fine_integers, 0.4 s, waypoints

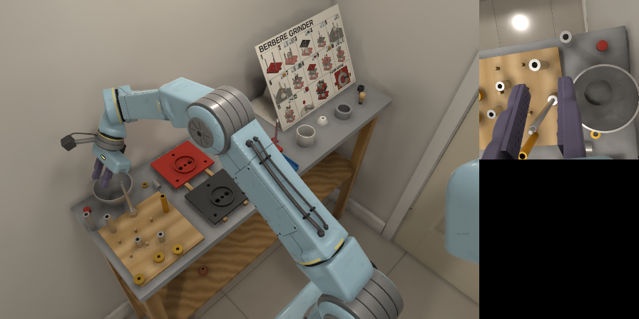R 696 172 980, -2 57 -82, 100 3 0, 27. Base. Camera 19 331 1705, 49 -46 -74, -69 -73 0
69572,17231,98029,-18449,-18994,-5700,2661,0,0,0

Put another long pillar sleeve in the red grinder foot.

71429,23229,92172,-18757,-18701,-5866,2661,-15,4,0
